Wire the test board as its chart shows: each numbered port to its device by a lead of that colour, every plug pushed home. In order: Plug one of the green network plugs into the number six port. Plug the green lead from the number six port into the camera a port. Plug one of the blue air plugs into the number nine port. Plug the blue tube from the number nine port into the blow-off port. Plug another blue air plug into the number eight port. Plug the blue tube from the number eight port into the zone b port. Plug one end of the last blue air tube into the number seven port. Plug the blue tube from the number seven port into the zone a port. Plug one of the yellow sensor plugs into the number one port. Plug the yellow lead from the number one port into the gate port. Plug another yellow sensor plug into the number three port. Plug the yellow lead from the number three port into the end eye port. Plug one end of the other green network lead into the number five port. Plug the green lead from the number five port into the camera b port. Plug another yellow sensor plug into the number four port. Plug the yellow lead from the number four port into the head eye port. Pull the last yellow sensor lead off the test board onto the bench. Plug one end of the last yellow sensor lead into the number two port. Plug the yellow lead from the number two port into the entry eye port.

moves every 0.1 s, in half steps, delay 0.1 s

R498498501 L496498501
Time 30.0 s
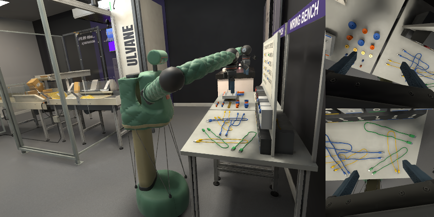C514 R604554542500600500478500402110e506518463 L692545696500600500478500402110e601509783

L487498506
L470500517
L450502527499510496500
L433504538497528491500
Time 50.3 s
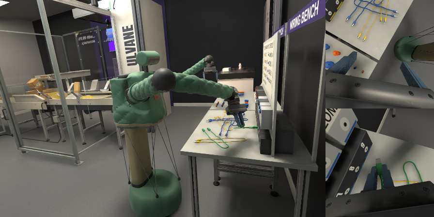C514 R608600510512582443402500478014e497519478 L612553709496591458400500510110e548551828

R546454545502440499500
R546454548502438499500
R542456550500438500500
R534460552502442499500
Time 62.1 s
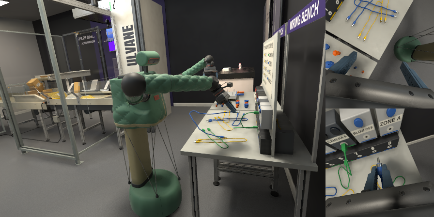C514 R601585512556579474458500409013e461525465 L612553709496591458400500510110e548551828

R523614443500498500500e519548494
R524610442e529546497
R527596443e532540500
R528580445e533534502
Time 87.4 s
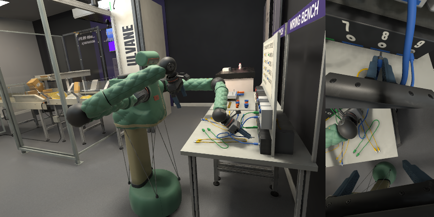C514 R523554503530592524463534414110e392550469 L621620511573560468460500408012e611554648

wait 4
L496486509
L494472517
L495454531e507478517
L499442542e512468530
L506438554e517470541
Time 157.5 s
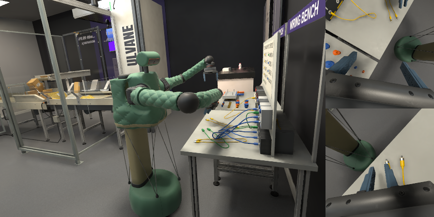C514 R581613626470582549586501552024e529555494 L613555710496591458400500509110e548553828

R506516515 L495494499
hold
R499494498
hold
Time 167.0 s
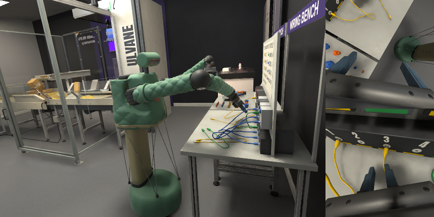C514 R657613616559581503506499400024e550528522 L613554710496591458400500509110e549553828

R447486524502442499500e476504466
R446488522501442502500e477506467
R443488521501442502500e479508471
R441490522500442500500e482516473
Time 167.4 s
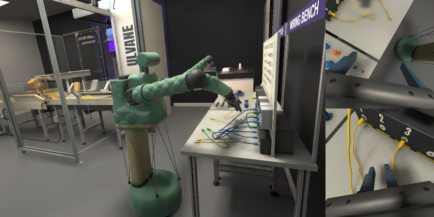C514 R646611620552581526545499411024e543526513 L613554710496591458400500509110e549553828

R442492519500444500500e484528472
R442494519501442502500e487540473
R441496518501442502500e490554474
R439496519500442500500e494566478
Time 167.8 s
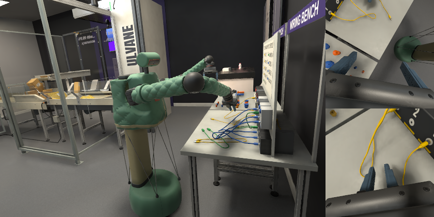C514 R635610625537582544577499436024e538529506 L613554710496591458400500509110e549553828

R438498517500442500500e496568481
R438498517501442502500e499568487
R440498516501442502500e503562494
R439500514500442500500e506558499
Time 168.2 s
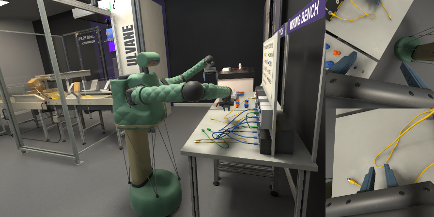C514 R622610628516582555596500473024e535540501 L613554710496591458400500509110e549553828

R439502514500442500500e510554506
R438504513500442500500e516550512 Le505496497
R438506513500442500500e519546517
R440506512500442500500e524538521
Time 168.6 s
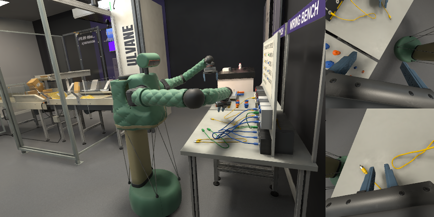C514 R610611631492582557599500514024e536550501 L613554710496591458400500509110e549554828

R440514509500444500500e526534525
R447512508500448500500
R451516507498454501500
R462518506498468501500
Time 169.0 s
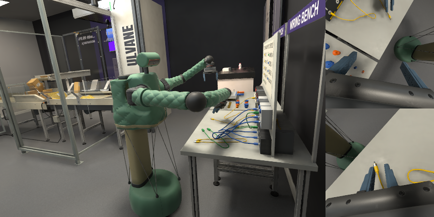C514 R599614633471582550586500551024e539556504 L613554710496591458400500509110e549553828

R472520504500484500500
R482514501
hold
hold
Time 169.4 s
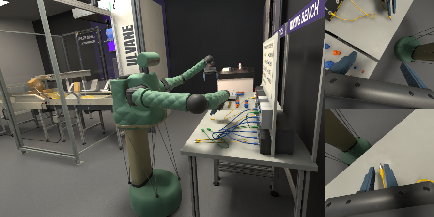C514 R594618634465582546580500560024e541559506 L613554710496591458400500509110e549553828

hold
R497522499e508510509
R499544498500502500500
R499546498
R499534498
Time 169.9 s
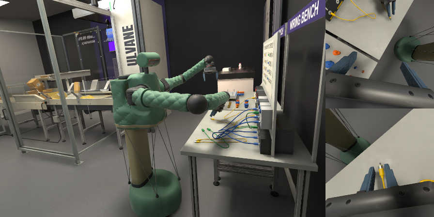C514 R594622634466582546580500560024e541561506 L613554710496591458400500509110e549553828

R497520499
R497512499
hold
hold
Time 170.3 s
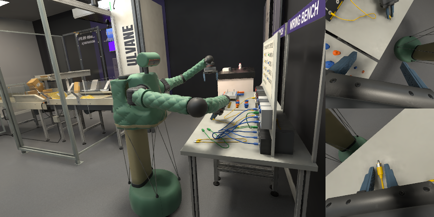C514 R595628634466582546581500559024e541565506 L613554710496591458400500509110e549553828

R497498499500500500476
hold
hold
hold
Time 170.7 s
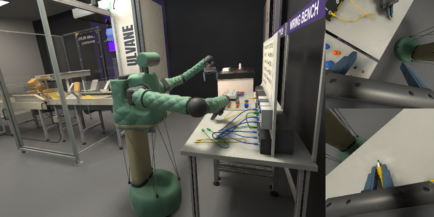C514 R595628634466582546581500559012e541565506 L613554710496591458400500509110e549553828

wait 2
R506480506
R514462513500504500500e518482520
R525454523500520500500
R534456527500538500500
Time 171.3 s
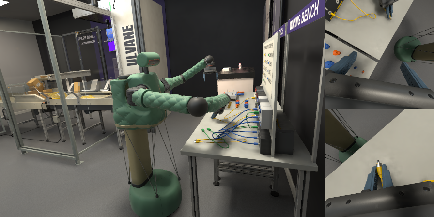C514 R596625635466582547581501559012e542563507 L613554710496591458400500509110e549553828

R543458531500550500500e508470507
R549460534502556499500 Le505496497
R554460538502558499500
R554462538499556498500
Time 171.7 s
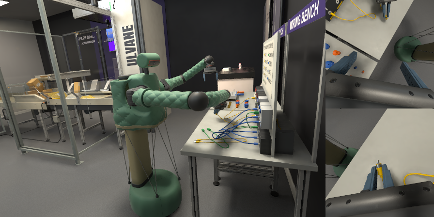C514 R605617642482582555596501529013e543555508 L613554710496591458400500509110e549554828

R556470537500558500500
R559468535502558499500
R561472530500558500500
R561470530499558498500e526420554
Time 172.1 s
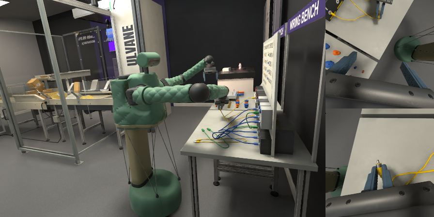C514 R619610651509582557599501483012e548540515 L613554710496591458400500509110e549553828

R561470525499556498500e526414561
R563466521499558498500
R565466516499558498500
R563468513499558498500
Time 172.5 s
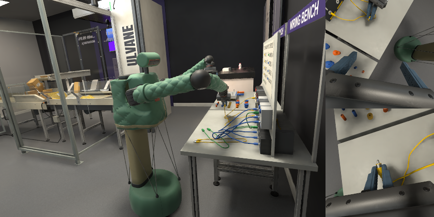C514 R631605655528582550586501450012e551525524 L613554710496591458400500509110e549553828

R562468508500556500500e522436579
R564464503500558500500
R562464499500558500500
R561464497499558498500
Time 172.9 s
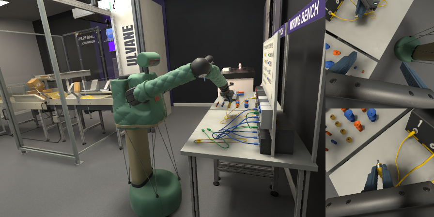C514 R647597657548582532555501416012e554507542 L613554710496591458400500509110e549553828

R561464493499558498500e523474581
R560462488500558500500e523476584
R558464488498556501500e523486584
R560466488498558501500e526496589
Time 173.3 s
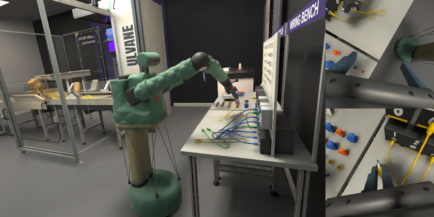C514 R658591656556582513522501402012e556502553 L613554710496591458400500509110e549553828

R562474492499558498500e530508596
R561482493499558498500e532520599
R558494492500554500500e533532598
R551504489500546500500
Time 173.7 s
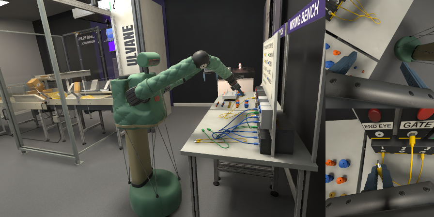C514 R672586655557582489481500402012e560500570 L613554710496591458400500509110e549553828

R545508486499528498500
R538508485
R523504487500502500500
hold
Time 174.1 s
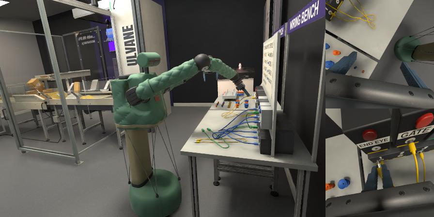C514 R682588653553582477460500408012e564505580 L613554710496591458400500509110e549553828

hold
hold
hold
hold
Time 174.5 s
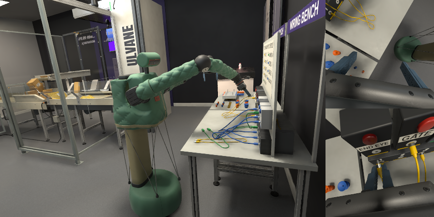C514 R683589652553582477460500408012e565506581 L613554710496591458400500509110e549553828

R501496497504500507500
R504496495507500517500
R507496492509500520500
R508498493509500520500e517546518
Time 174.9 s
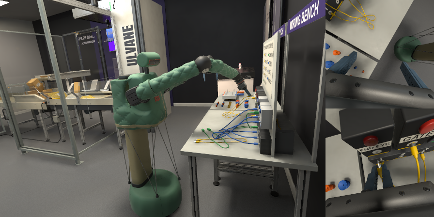C514 R684588652548585479460500409012e566509580 L613554710496591458400500509110e549553828

R506496494509500520500
R507494496508500518500
R508494493504500511500
R511498491
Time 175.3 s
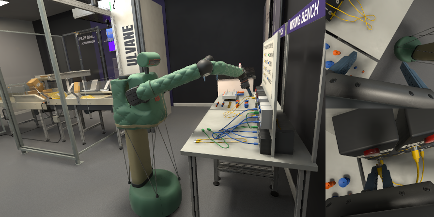C514 R686588651535592485460500408012e568515581 L613554710496591458400500509110e549553828

R509496492
R509494492
R508494493
R509496495
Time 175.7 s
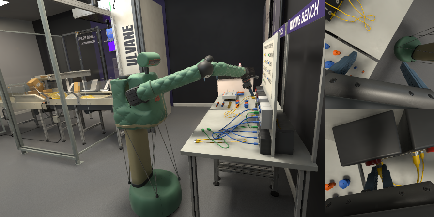C514 R689588650533593485460500408012e569517582 L613554710496591458400500509110e549553828

R510496494
R514496492500500496500
R516496491
R519498489499498494500
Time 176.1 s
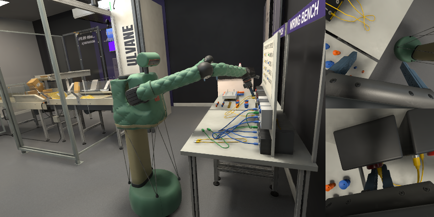C514 R689588649532594485459499409012e569519583 L612554710496591458400500509110e549553828

R514498492499498494500
hold
R506498494500500496500
R499498498
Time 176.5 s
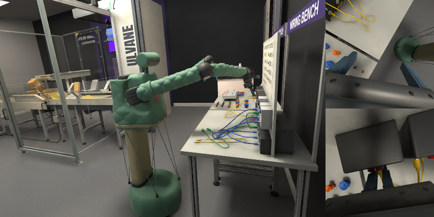C514 R690588649532594485460499408012e570520584 L612554710496591458400500509110e549553828

hold
hold
R499496498
hold
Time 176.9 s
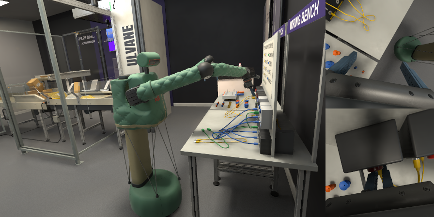C514 R690588649533593485460499409012e569519583 L613554710496591458400500509110e549553828

R501496497
R506496494
R513496490e509522527
Re509520527
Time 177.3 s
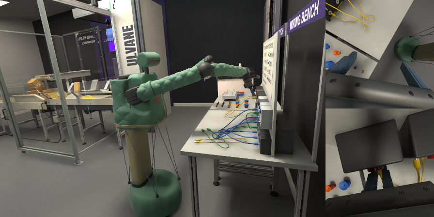C514 R690588649532594485460499408012e570519583 L613554710496591458400500509110e549553828

R514498492
R509500495
R502500496
R501498497
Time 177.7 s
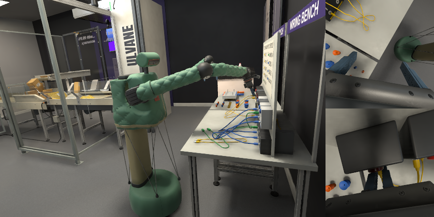C514 R690588649532594485460499409012e570520584 L613554710496591458400500509110e549553828

hold
hold
R499498498
R499498498501500497512
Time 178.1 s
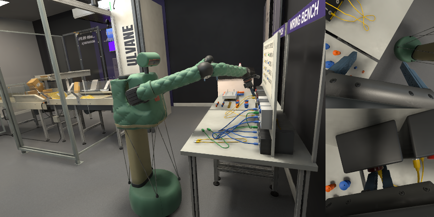C514 R690588649533593485460499408012e569519583 L613554710496591458400500509110e549553828

R497498499
hold
hold
R492492498
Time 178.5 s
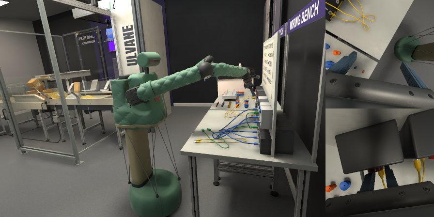C514 R691588649533593485460500408024e569519583 L613554710496591458400500509110e549553828

R478480499500500500500
R464468498499498503500
R437464487500484500500e484468456
R414468475498466497500e469456414
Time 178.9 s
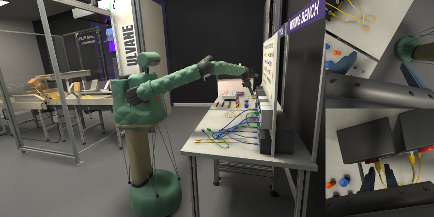C514 R686585649533593485461499408024e568515580 L613554710496591458400500509110e549553828

R396476456499452494500e459460381
R388488449500446496500e455478369
R387498443501442495500e450492365
R389506444501442495500e448506369
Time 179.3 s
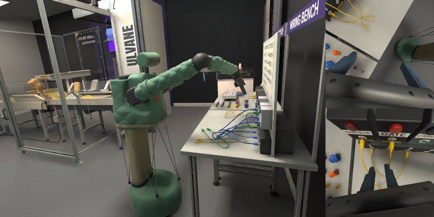C514 R662581639541591499500500400024e555503548 L613554709496591458400500509110e549553828

R392512440501444495500
R392514440501444495500
R391520438502442496500e438544376
R390522436502442496500e434552381
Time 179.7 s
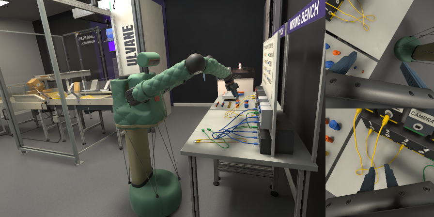C514 R643584628542590515534499406024e544505527 L613554710496591458400500509110e549553828

R393524434504442495500e430560386
R392528433504442495500e424572387
R394530432505442497500e421578395
R394532432505442497500e419584403
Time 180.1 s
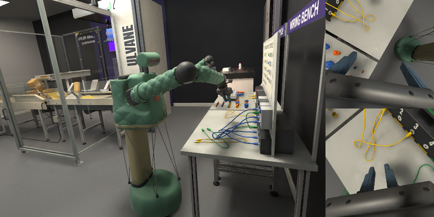C514 R621589615535588533569499428024e528514501 L613554710496591458400500509110e549553828

R396534431505442497500e418586413
R395538429505442497500e416590421
R398540427506442499500e414586430
R401542428507442500500e418582441
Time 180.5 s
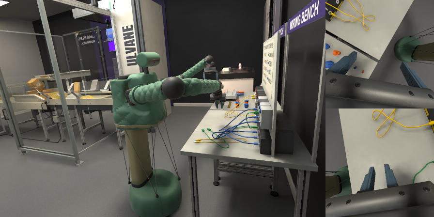C514 R600597601521586547592499461024e508530482 L613554710496591458400500509110e549553828

R403548427507442500500e420584449
R408554424507444500500e426576459
R420558426507448500500e435566468
R436558433505456501500e454556480
